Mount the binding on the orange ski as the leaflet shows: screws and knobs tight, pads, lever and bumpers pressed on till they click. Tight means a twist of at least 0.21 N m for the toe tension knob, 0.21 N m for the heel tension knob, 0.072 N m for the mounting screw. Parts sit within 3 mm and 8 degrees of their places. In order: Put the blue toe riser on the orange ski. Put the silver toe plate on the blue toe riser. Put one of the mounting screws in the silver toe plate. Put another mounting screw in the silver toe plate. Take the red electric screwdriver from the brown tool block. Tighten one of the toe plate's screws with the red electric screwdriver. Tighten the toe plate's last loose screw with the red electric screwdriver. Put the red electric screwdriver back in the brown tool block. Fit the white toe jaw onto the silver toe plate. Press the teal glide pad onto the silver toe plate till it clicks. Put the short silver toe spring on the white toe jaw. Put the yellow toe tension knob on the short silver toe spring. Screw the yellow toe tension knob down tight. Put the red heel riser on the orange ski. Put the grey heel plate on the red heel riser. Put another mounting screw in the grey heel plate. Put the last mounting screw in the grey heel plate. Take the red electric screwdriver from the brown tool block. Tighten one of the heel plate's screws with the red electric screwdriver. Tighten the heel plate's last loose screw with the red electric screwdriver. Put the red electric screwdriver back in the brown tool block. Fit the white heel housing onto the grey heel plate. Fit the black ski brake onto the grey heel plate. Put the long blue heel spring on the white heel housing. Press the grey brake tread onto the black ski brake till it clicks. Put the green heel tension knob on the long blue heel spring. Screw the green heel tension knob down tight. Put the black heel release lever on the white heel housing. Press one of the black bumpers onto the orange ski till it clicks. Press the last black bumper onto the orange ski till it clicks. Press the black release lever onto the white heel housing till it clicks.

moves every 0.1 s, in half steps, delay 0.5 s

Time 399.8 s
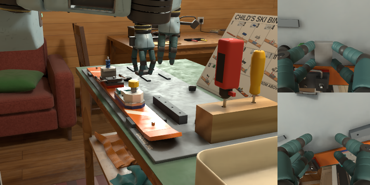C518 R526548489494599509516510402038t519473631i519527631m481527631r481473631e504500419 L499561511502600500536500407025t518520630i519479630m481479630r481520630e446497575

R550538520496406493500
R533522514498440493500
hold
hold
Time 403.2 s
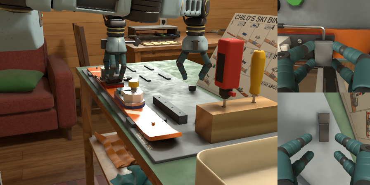C518 R547562496500600500599500487038t519473631i519527631m481527631r481473631e500501440 L480564505495600501534503406025t518520630i519479630m481479630r481520630e444499576

L498510501
L498512501
L499514502
hold
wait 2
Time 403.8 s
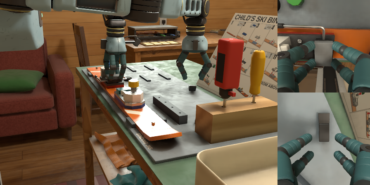C518 R547562496500600500599500487038t519473631i519527631m481527631r481473631e500501440 L480564505495600501534503406025t518520630i519479630m481479630r481520630e444499576

L499508502
L498504501
L498500501
L498496501
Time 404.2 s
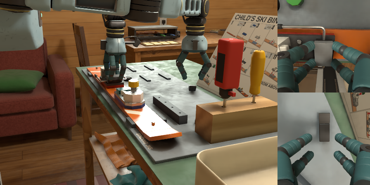C518 R547562496500600500599500487038t519473631i519527631m481527631r481473631e500501440 L480565505495600501534503406025t518520629i519479630m481479630r481520630e444499576

hold
hold
Lt501474489i499543471m499544470r499458472
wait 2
L499500502t500486495i500525489m500525489r500476489
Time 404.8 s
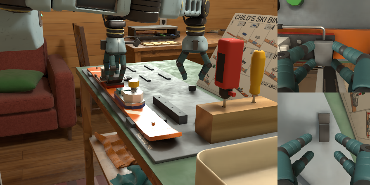C518 R547562496500600500599500487038t519473631i519527631m481527631r481473631e500501440 L480564505495600501534503406025t518520630i519479630m481479630r481520630e444499576

L499502502t499500500i500499500m500499500r500499500
Lt499502500i500498500m500498500r500502500
L499498502t500504500i500496500m500496500r500504500
L501476504500496500500t500506500i500496500m500496500r500507500
L503454509500484500500t500506501i500495500m500495500r500507500
L513444519501452498500i500497500
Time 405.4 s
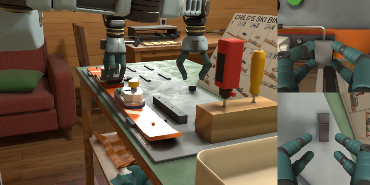C518 R547562496500600500599500487038t519473631i519527631m481527631r481473631e500501440 L480564505495600501534503406025t519520630i519478630m481479631r481520630e444499576

L525450528502418499500t500503501m500498500r500503501
R499502504 L536474538505388497500
L543496544505372497500t500499500m500501500r500500501
L546514548506364495500t500499500i500501500r500499500e524498476
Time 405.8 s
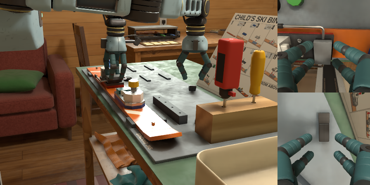C518 R547562496500600500599500487038t519473631i519527631m481527631r481473631e500501440 L480562504495600501535503406035t519525630i519474631m481474631r481525630e444499576

L547522546504360495500i500501501e527500473
L546524548504358495500
L547526546504358495500
L546524548503360497500
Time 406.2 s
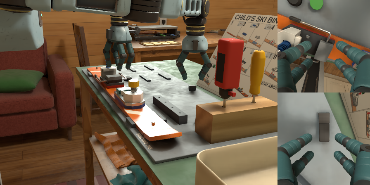C518 R547562496500600500599500487038t519473631i519527631m481527631r481473631e500501440 L484555508496600500571503430041t519529631i519471630m481471631r481529631e443496578

L545524545501364496500
L538522539501382496500
L530518532501406496500
L516512522501440498500
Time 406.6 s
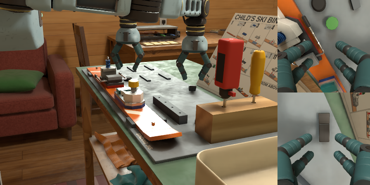C518 R547562496500600500599500487038t519473631i519527631m481527631r481473631e500501440 L492558515498600500600502497039t519528631i519472631m481472631r481528631e442496579

L507506512501468498500
hold
L499502504
hold
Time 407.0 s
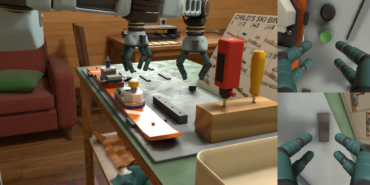C518 R547562496500600500599500487038t519473631i519527631m481527631r481473631e500501440 L499561521499600500578501562039t519528631i519472631m481472631r481528631e442498579

hold
L497518503
L495534503
L495550503
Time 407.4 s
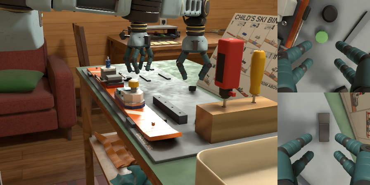C518 R547562496500600500599500487038t519473631i519527631m481527631r481473631e500501440 L501562523500600500565500576039t519528631i519472631m481472631r481528631e442499579

L496556501
L498552501
L497542503t500495500i500506500m500505500r500495500
L496528501
Lt500495500r500495500
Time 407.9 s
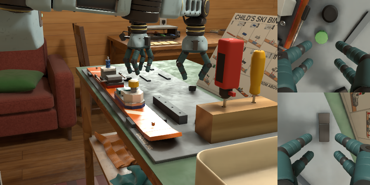C518 R547562496500600500599500487038t519473631i519527631m481527631r481473631e500501440 L501564523500600500565500576039t519528631i519472631m481472631r481528631e442500578

Lt500495500i500499500m500505500r500495500
L496504501t500495500m500504500r500495500
Lt500495500m500504500r500495500
L496502501t500495500m500504500r500495500
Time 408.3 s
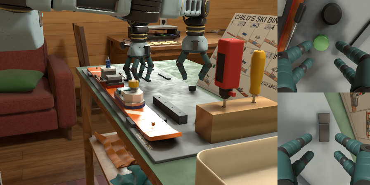C518 R547562496500600500599500487038t519473631i519527631m481527631r481473631e500501440 L501573523500600500565500576035t519526631i519474631m481474631r481527631e442504577

Lt500495500m500504500r500495500
Lt500501500m500504500r500495500
Lm500504500r500495500
Lt500502500m500504500r500495500
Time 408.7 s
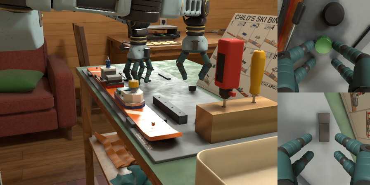C518 R547562496500600500599500487038t519473631i519527631m481527631r481473631e500501440 L501574522500600500565500576028t519520631i519475632m481479631r481521631e442504577

Lm500504500r500495500
Lm500504500r500495500
Lm500504500r500495500
Lm500504500r500495500
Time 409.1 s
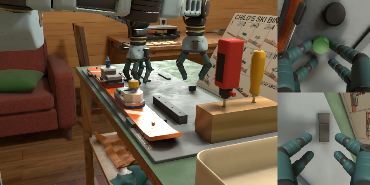C518 R547562496500600500599500487038t519473631i519527631m481527631r481473631e500501440 L500574522500600500565500576027t519517631i519474632m481483631r481515631e442504577

Lm500499500r500495500
Lt500496499i500507498m500504498r500495498
Lt500489496i500518495m500514494r500487493
Lt500497500i500502500m500504501r500499500
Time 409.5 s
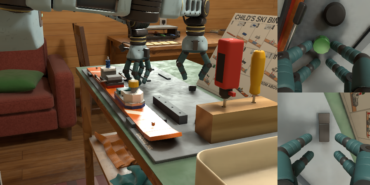C518 R547562496500600500599500487038t519473631i519527631m481527631r481473631e500501440 L500574522500600500565500576028t519518631i519474632m481487631r481510631e442504577

Lt500501500i500499500
Lm500503501
Lt500498499i500504499m500503499r500498499
Lt500491497i500515496m500512494r500488494
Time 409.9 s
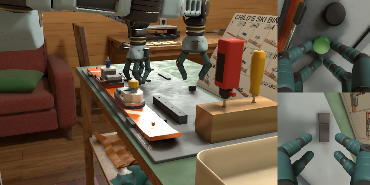C518 R547562496500600500599500487038t519473631i519527631m481527631r481473631e500501440 L501574522500600500565500576027t519518631i519475631m481489631r481505631e442504577

Lt500484494i500524492m500521488r500479488
L498500501t500482493i500527489m500524485r500476485
L497488503
L495472503500498500500t500484493
L488444505500488500500
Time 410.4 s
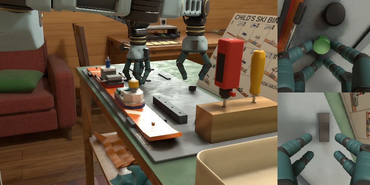C518 R547562496500600500599500487038t519473631i519527631m481527631r481473631e500501440 L501574522500600500565500576025t519517631i519476631m481492632r481506631e442504577

L477420506500474500500
L456406507500446500500e503456503
L436400512500418500500e492452512
L421406513499402502500e487452515
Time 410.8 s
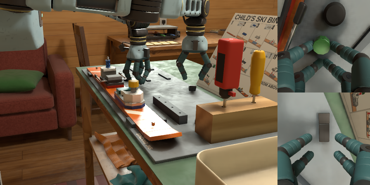C518 R547562496500600500599500487038t519473631i519527631m481527631r481473631e500501440 L500573522500600500565500576021t519515630i519477631m481494630r481504630e442503578

L418416515499400502500
L431434513499416502500
L448452511499434502500
L468472509499458502500
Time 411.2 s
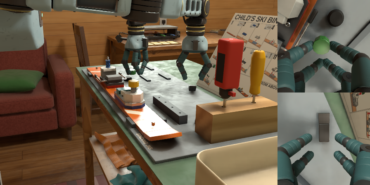C518 R547562496500600500599500487038t519473631i519527631m481527631r481473631e500501440 L498562522501600500555500583021t519515630i519477631m481494630r481504630e440500580

L481488507
hold
hold
hold
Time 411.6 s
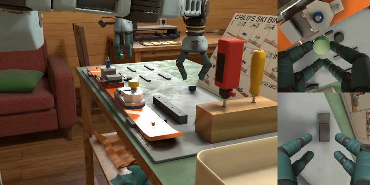C518 R547562496500600500599500487038t519473631i519527631m481527631r481473631e500501440 L486547524501600500504500600021t519515630i519477631m481494630r481504630e431493587

hold
L484504504
L472506504
L463508505
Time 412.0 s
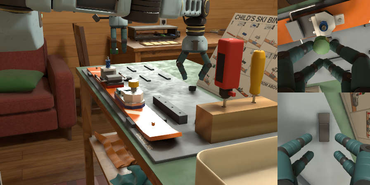C518 R547562496500600500599500487038t519473631i519527631m481527631r481473631e500501440 L483545525500600500491500600021t519515630i519477631m481494630r481504630e430492588

L462508507499500502500
L473510506
L484512505
L493514504
L497514503
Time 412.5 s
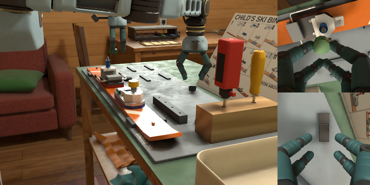C518 R547562496500600500599500487038t519473631i519527631m481527631r481473631e500501440 L481545525500600500490500600021t519515630i519477631m481494630r481504630e429492588

L497516503
L497518503
L497518503
L497518503
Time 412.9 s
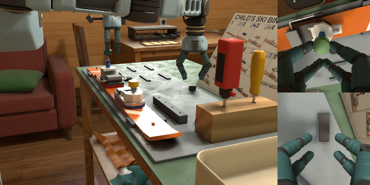C518 R547562496500600500599500487038t519473631i519527631m481527631r481473631e500501440 L477546525500600500490500600021t519515630i519477631m481494630r481504630e426493590

hold
hold
hold
hold
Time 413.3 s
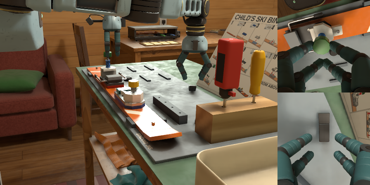C518 R547562496500600500599500487038t519473631i519527631m481527631r481473631e500501440 L477548525499600500490500600021t519515630i519477631m481494630r481504630e426494590

R499498489 Lt500492497i500514496m500512494r500488494
R498494479 Lt501500500i500499500m500499500r500500501
R498494479 L497502503t500502500i500498500m500498500r500502500
Lt500504500i500496500m500496500r500504500
